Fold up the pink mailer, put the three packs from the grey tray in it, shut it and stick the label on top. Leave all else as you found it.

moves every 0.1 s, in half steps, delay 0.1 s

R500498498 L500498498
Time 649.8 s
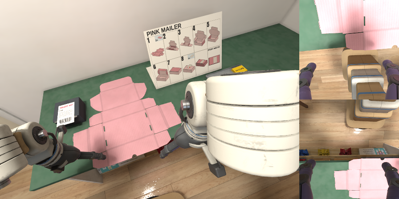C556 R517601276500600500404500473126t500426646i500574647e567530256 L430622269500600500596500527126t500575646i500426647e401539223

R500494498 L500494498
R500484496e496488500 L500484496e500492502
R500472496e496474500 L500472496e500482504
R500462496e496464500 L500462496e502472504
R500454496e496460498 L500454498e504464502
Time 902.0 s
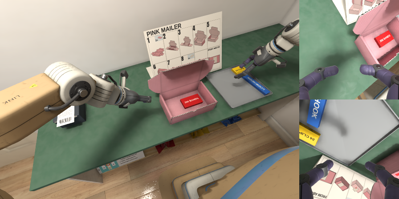C556 R599624373474593526436503423062t500461646i500539647e662551327 L478615326531585542595474483036t500527630i500474630e429537252

R601506596498578504500
R578500571500560502500
R537498531502530500500
R506496505
hold
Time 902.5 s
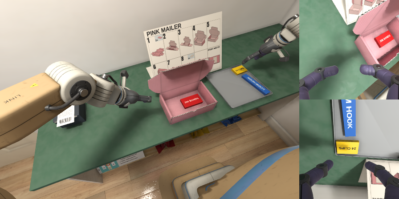C556 R619626391487593534407500464062t500461646i500539647e663551326 L478615326531585542595474483036t500527630i500474630e429537252

hold
hold
hold
R498498498
hold
R498496498
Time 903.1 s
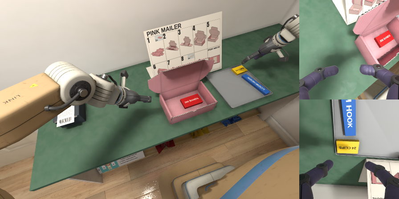C556 R618626391487593535407501464062t500461646i500539647e663551327 L478615326531585542595474483036t500527630i500474630e429537252

hold
hold
R495522508t500494500i500506500
R488548521500498500500t500489500i500511500
R484556527 L500498498
R486550523
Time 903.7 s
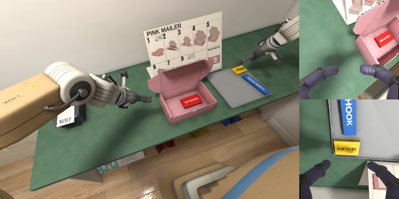C556 R617633395487593534407500463076t500453646i500546647e659554328 L478615326531585542595474483036t500527630i500474630e429537252

R491530513
hold
hold
R502498496
hold
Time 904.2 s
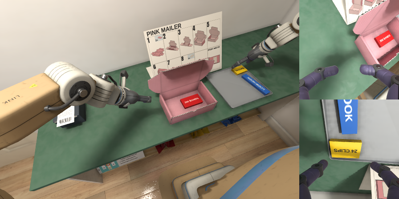C556 R615638397487593534407501463084t500450646i500550647e653557329 L478615326531585542595474483036t500527630i500474630e429537252

hold
hold
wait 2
R506510495
R508524497
R508526497
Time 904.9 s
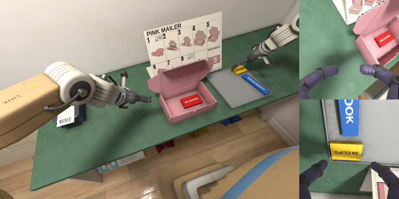C556 R616641397487593534407501463084t500450646i500550647e653558329 L478615326531585542595474483036t500527630i500474630e429537252

R508522497
R504514498
hold
hold
hold
hold
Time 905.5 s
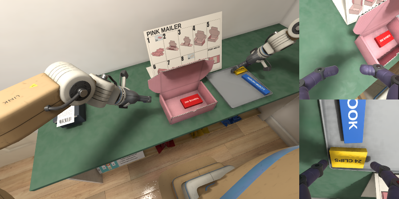C556 R617645397487593534407501463084t500450646i500550647e652560328 L478615326531585542595474483036t500527630i500474630e429537252

R500496498500500502500
R498498496
R494500495
R492500495
R489500493
R487500491
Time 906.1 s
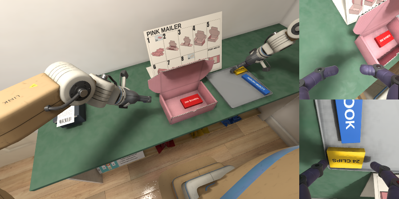C556 R615646397486593534407500463084t500450646i500550647e651561328 L478615326531585542595474483036t500527630i500474630e429537252

R481498490
R477496488e488496505
R475498486
R481498488
hold
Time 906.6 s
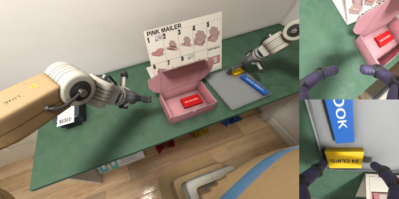C556 R610646395486593535407500463084t500449646i500550647e650561329 L478615326531585542595474483036t500527630i500474630e429537252

R500496496
hold
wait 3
R500494498
R494494495
R489496489
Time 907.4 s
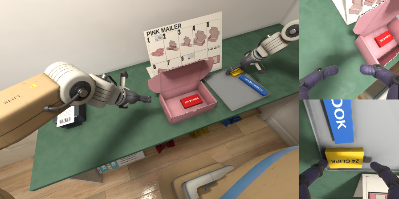C556 R609646394486593534407500463084t500449646i500550647e650561329 L478615326531585542595474483036t500527630i500474630e429537252

R485496487
R485496489
R489496493
hold
hold
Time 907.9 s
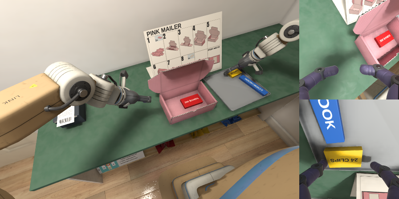C556 R605646392486593534407500463084t500449646i500550647e649561329 L478615326531585542595474483036t500527630i500474630e429537252

hold
R510498495502488500500
R515500493502478500500
R514504495500486500500
R506508497
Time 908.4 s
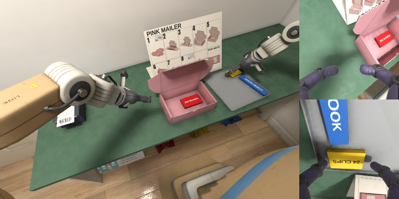C556 R607646392483593534411500454084t500449646i500550647e651561329 L478615326531585542595474483036t500527630i500474630e429537252

R500508498
R500506496
hold
hold
R502500498t500508500i500494500
Rt500514500i500487500
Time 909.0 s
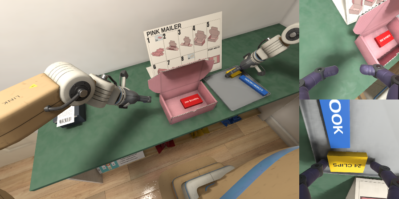C556 R607648392483593533411500454084t500449646i500550646e651562328 L478615326531585542595474483036t500527630i500474630e429537252

hold
Ri500488500
Rt500501500i500496500
Rt500507499i500487499
Rt500513498i500479497
Rt500516497i500475496
Rt500517497i500474495
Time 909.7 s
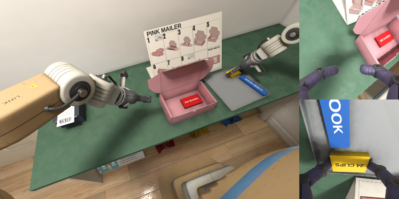C556 R607648392483593533411500454064t500460646i500541646e651562328 L478615326531585542595474483036t500527630i500474630e429537252

R504494496t500517497i500474495
R504462496
R502424496
R497404488500496500500
R488402479500492500500
R468422451498480498500
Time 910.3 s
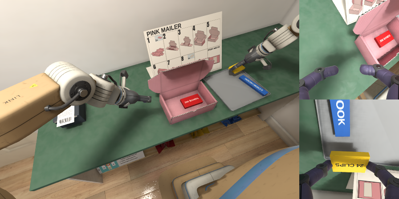C556 R607632390482593533412500452063t500460646i500540646e657553329 L478615326531585542595474483036t500527630i500474630e429537252

R447444422498468498500
R433464401500460500500
R426482392498456500500e490496505
R420490390498456500500
R412490393498456500500
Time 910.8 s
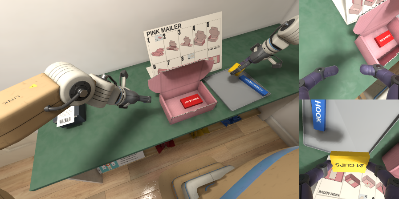C556 R592622370474593527429501429063t500460646i500540646e658551329 L478615326531585542595474483036t500527630i500474630e429537252

R406494410498462500500e438490523
R396496431498470500500e414490526
R387498446498476500500e397500521
R386502458498482500500e393504513
R387502466500486500500
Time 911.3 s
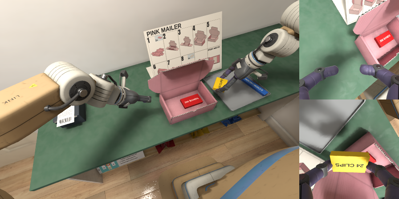C556 R564621349467593517455501411063t500460646i500540646e640550334 L478615326531585542595474483036t500527630i500474630e429537252

R389498468500486502500
R391498469500486502500
R391502469500486502500
R397516471502488502500
R412536478502490502500
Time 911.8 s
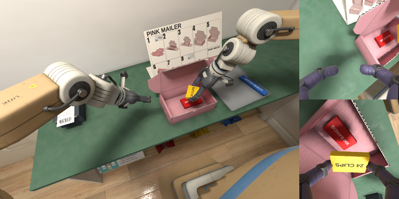C556 R533622340465593511468500405063t500460646i500540646e610551332 L478615326531585542595474483036t500527630i500474630e429537252

R443560493
R476574506502498502500
R497574508
R505564508
R504552504
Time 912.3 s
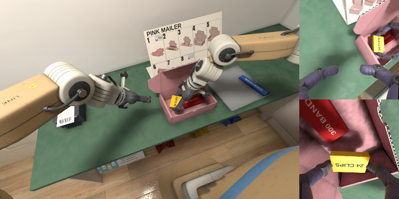C556 R518638339465593510473500404063t500460646i500540646e595558324 L478615326531585542595474483036t500527630i500474630e429537252

R504538500
R504518498
hold
hold
R504498498
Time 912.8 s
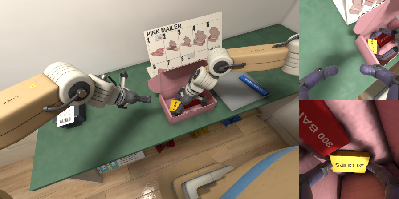C556 R518647339464593511473501404063t500460646i500540646e594563322 L478615326531585542595474483036t500527630i500474630e429537252

hold
hold
R506496497
hold
hold
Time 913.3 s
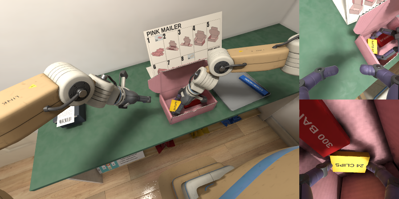C556 R519648339464593511473501404063t500460646i500540646e595563322 L478615326531585542595474483036t500527630i500474630e429537252

R504496500
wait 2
Rt500509499i500487498
Rt500501500i500499500
Rt500498500i500502500
Rt500496500i500504500
Rt500494500i500505500
hold
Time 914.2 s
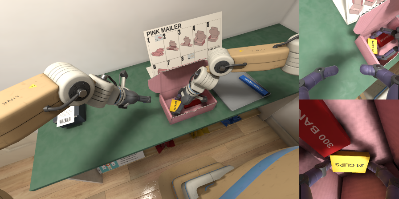C556 R519647339464593511473501404070t500457646i500544646e595563322 L478615326531585542595474483036t500527630i500474630e429537252

Rt500497500i500502500
hold
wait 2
R503454494
R507410489
R517396490
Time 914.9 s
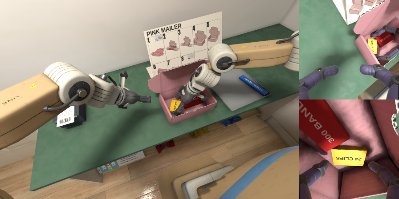C556 R519641339464593511473501404077t500453646i500546646e596561323 L478615326531585542595474483036t500527630i500474630e429537252

R532398495498502498500
R569426508498506498500
R606454523498510498500
R627478533498514498500e613488532
R636490536498516498500e619482524
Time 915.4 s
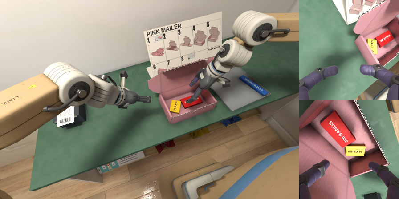C556 R536622341465593513467501406077t500453646i500546646e611552332 L478615326531585542595474483036t500527630i500474630e429537252

R637492532498514498500e621482512
R637490530498514498500
R639492530498518498500
R637496530498522498500
R639496532498530498500
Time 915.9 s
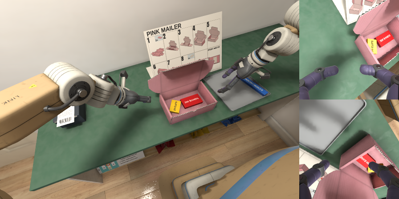C556 R573620351468593517452500412077t500453646i500546646e645549334 L478615326531585542595474483036t500527630i500474630e429537252

R641498534498536496500
R643500532498540496500
R641500532498542496500
R641502532498544496500
R629502531498542496500
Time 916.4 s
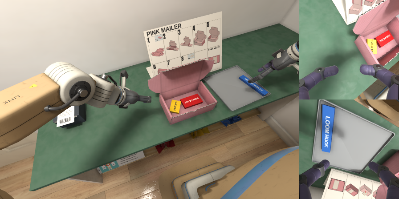C556 R617621361480594526421500438077t500453646i500546646e677546317 L478615326531585542595474483036t500527630i500474630e429537252

R580500519500526498500
R524498504
hold
hold
hold
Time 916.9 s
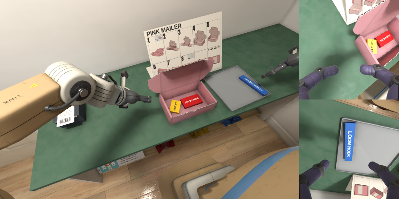C556 R628621364483595528415500448077t500453646i500546646e682545313 L478615326531585542595474483036t500527630i500474630e429537252

hold
R498498498
R496498498
hold
hold
R500496496
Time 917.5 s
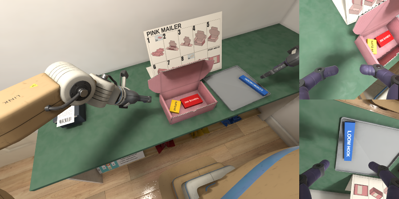C556 R627621364483595528415500448077t500453646i500546646e681545314 L478615326531585542595474483036t500527630i500474630e429537252

hold
R496508502t500511500i500489500e493496509
R489532513t500512500i500488500e479510518
R486550521500502500500t500512500i500488500
R484556521t500507500i500493500
R484558521t500507499i500489499
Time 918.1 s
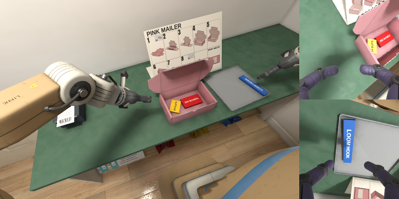C556 R624630367484595527414500448053t500465646i500535646e677549317 L478615326531585542595474483036t500527630i500474630e429537252

R486558521t500503500i500497500
R489544517t500503500i500495500
R495520506t500514497i500481495
Rt500504499i500493499
Rt500498501i500503501
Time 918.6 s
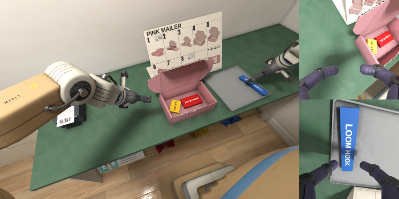C556 R622641372484595527414500448036t500473645i500526646e672554320 L478615326531585542595474483036t500527630i500474630e429537252

R500498498t500493502
hold
hold
R502514498
R504532498
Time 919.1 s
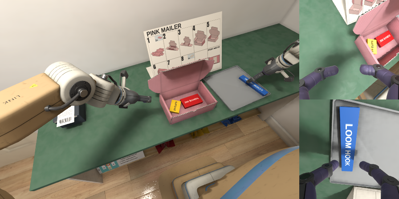C556 R622641372484595528414500449040t500471646i500528647e672554320 L478615326531585542595474483036t500527630i500474630e429537252

R502534500
R502526500
R502512498
hold
hold
